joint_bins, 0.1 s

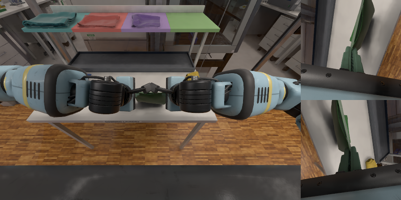R joints 104 34 -86 131 39 -86 2, 479 -62 1006, 68 21 -70, 72 0 70, 2. L joints 114 34 -96 131 41 -80 8, 479 59 1007, 69 -22 -69, -71 0 -71, 2. Torso joints 439. Base. Head 0 52. Camera 171 0 1345, 62 0 -78, 0 -100 0

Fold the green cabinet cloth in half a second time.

134 127 136 123 145 126 122 2 134 129 137 124 145 129 120 1 128 128 128 128 128 128
